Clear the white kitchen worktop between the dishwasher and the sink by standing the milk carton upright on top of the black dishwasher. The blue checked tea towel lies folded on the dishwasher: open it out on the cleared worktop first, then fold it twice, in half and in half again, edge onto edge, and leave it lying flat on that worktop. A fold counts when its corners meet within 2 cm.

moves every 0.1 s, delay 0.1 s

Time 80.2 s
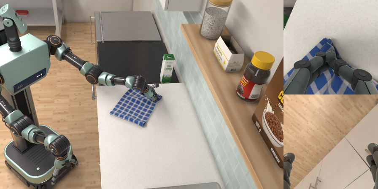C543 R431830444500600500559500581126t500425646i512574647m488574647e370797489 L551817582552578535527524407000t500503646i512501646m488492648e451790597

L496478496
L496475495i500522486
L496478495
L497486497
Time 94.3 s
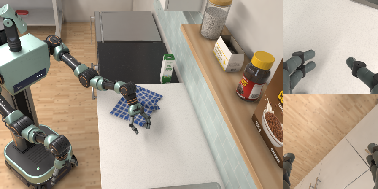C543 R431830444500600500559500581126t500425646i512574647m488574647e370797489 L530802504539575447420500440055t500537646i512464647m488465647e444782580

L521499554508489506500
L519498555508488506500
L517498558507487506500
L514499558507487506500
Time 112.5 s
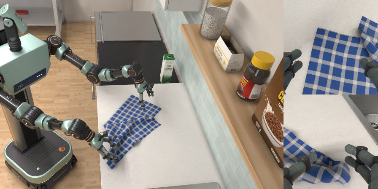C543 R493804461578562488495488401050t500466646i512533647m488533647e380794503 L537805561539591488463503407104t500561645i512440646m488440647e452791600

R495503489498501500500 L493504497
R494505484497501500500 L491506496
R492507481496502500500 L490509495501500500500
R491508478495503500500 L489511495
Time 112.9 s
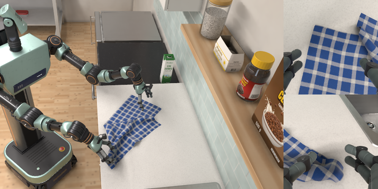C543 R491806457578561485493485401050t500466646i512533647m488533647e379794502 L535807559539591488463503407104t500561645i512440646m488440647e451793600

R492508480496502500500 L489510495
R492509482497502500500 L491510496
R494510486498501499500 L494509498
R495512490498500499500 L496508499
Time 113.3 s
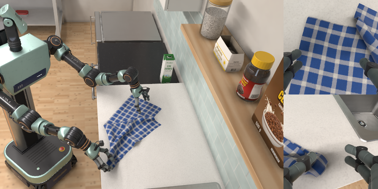C543 R488810447577560479489479403050t500466646i512533647m488533647e377796499 L531812557539591488463504407104t500561645i512440646m488440647e448798599

R496511492 L497508499
R497509494 L498507500501500500500
R496507495 L499505500
R496507495 L499504500
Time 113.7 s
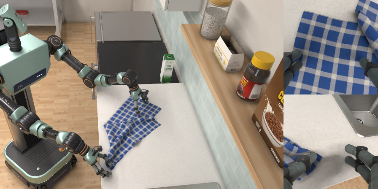C543 R487815443577559478489477403050t500466646i512533647m488533647e375797497 L530816557539591489464504407104t500561645i512440646m488440647e446801599

R496505495 L498503501
R497503497 L498502501
R497503498 L499501500
R497504498 L499501500
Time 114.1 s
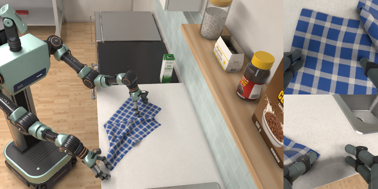C543 R486817441578559478489478403050t500466646i512533647m488533647e374797496 L530818557539591489463505407104t500561645i512440646m488440647e446801600

hold
R498504499
hold
Rt500501500
Rt500501499 Lt500499500
L500500501
L501500503
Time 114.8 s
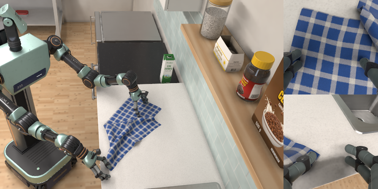C543 R486817441578559478489478403050t500465646i512533647m488533647e374797496 L530818557539591489464505407104t500561645i512440646m488440647e446802600

Rt500501500 L502500507
L503500510
L504500514t500499501
L505500515
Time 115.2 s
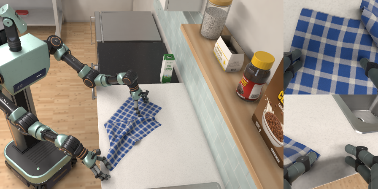C543 R486818441578559478489478403050t500466645i512533647m488533647e374797496 L531818560539591489463505407104t500561645i512440646m488440647e447802602

Rt500501501 L505500515
L505500516
L505500516
L506501516t500498500
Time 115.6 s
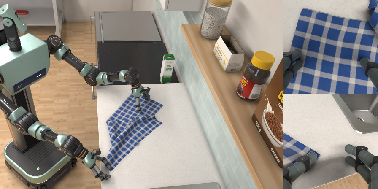C543 R486817441578559478489478403050t500466645i512533647m488533647e374797496 L533818566539591489464504407105t500562646i512440646m488440647e448802607

L506500516
L505500516t500497500
L505500516
L505500515
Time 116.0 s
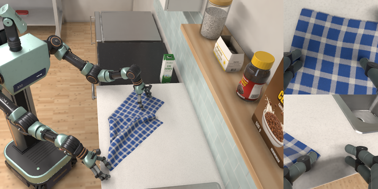C543 R486817441578559478489478403050t500466646i512533647m488533647e374797496 L536818573539591489463505407104t500561645i512440646m488440647e450801612

L504500513m500499499
L503500510
L503500507
L502500504m500499500
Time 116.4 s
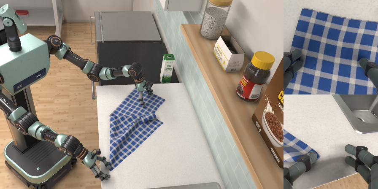C543 R486817441578559478489478403050t500466646i512533647m488533647e374797496 L538818579539591489463505407103t500561645i512440646m488440646e451801616

L500500502
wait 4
Rt500500499
Lt500499501m500499501
R499500499 L500496500
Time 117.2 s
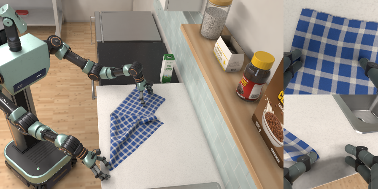C543 R486818441578559478489478403050t500466645i512533647m488533647e374797496 L538818580539591489463504407104t500561645i512440646m488440646e451801617

R498496499 L500492500
R496489499500501501500t500500501 L499484496
R493481499 L498476491499501499500t500501499m500501499
R486476498501500499500 L497471481498503498500
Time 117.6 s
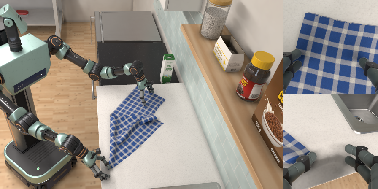C543 R485815440577560477489478403050t500466645i512533647m488533647e374797495 L539814579539591489463505407103t500560646i512440646m488439647e452799616

R478477495503501498500 L497471469498504498500
R470481492504502498500 L495474456499506497500
R463485489505502498500 L491479445498508496500
R460488488506502498500 L485485443498509494500
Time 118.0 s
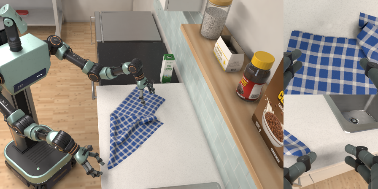C543 R475806438578559478486483403050t500466646i512533647m488533647e370801493 L538803563541589483456503410104t500561645i512440646m488440646e453793606

R458488488507502498500 L479490443498511492500
R457488489507502498500 L471496446497511491500
R457488489506502497500 L464502449497510490500
R462489490505502498500 L458508459496509490500
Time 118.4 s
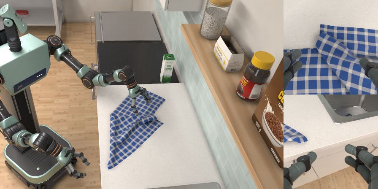C543 R457801433579558481482493402050t500466646i512533647m488533647e359808487 L527800538548583473443506418104t500561645i512440646m488440646e446795592

R467490491505501498500 L452513467494509490500
R477493494504501499500 L457518479493506492500
R486495497 L464523488494504494500
R493497500501500500500 L475526495496503496500
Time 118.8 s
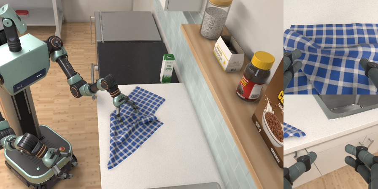C543 R444797429580557483480499402050t500466646i512533647m488533647e348811480 L508806525556573461436508424104t500561645i512440646m488440646e429811585

L486525499498501498500
L494520500
L498515501
L499510501
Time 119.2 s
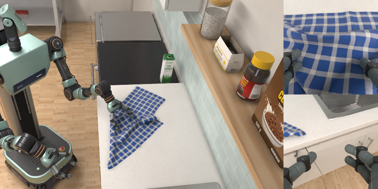C543 R443797429580557484480500402050t500466646i512533647m488533647e346811479 L503816524557570458435508425104t500561645i512440646m488440646e417820587

R499499501 L499505501
L500501501
hold
Lm500500501
hold
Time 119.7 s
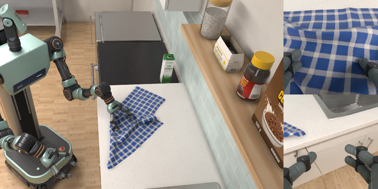C543 R443797429580557484480500402050t500466646i512533647m488533647e346811479 L503818524557570458435508425104t500561645i512440646m488440646e416821588

hold
Lt500499501
Lm500501500
R501499502
hold
R501499501
hold
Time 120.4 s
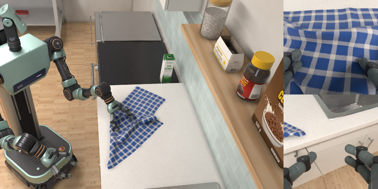C543 R443797429580557484480500402050t500466646i512533647m488533647e346811479 L503818524557571458435508425104t500561646i512440646m488440647e416821588

hold
L502501501500499500500
L505501502500498500500
L509500503500496500500
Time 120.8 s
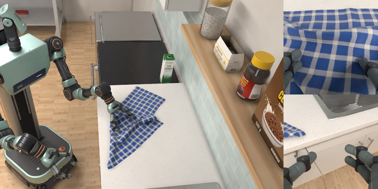C543 R443797429580557484480500402050t500466646i512533647m488533647e346811479 L503818524557570458435507424104t500561646i512440646m488440647e416821588

L513500504500494500500
L516501505500493500500
L518500505500492500500t500500499
L519500505500491500500
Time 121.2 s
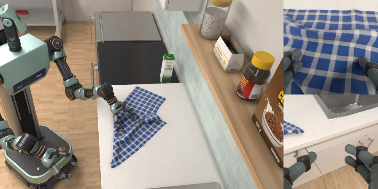C543 R443797429580557484480500402050t500466646i512533647m488533647e346811479 L509818525561570463442507419104t500561646i512440646m488441647e419820587

L519501506500491500500
L519500506500491500500
L519500506500491500500
L519500506500491500500m500499500
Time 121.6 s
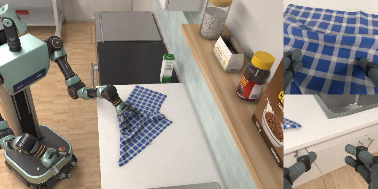C543 R443797429580557484480500402050t500466646i512533647m488533647e346811479 L518818527565571472454508412103t500561645i512440646m488441647e424816586

L519500507500490500500
L518500507500490499500m500498500
L519500506500490499500t500500501
L519500507500490500500
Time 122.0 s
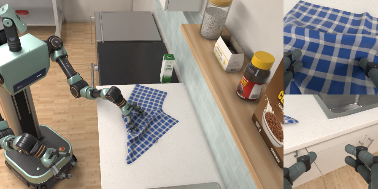C543 R443797429580557484480500402050t500466646i512533647m488533647e346811479 L526818530569570482467508406104t500562645i512440646m488440647e428811585

L519500507500490500500t500499501
L518501507500490500500
L518501507500490500500
L518500508500490500500
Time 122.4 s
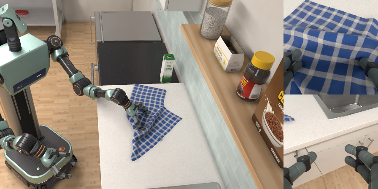C543 R443797429580557484480500402050t500466646i512533647m488533647e346811479 L534818532571571493482508402105t500562646i512440646m488440647e434805583

L518500508500490500500
L516501507500490500500t500498500
L514501506500492500500
L509501505500494500500
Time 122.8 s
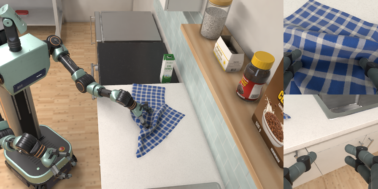C543 R443797429580557484480500402050t500466646i512533647m488533647e346811479 L542818535571571503497507400104t500561646i512440646m488440647e439796582

L505500504
L502500503500498500500
hold
hold
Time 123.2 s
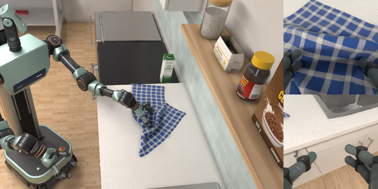C543 R444797429580557484480500402050t500466646i512533647m488533647e346811479 L544818536570571507502507400103t500560646i512440646m488440647e441791581

Lt500500501
Lt500496500i500505500m500504500
L499497502t500489500i500513500m500512500
L499492502i500513500m500512500
L498484503t500492500i500513500m500512500
L497477504500501499500t500495500i500513500m500512500
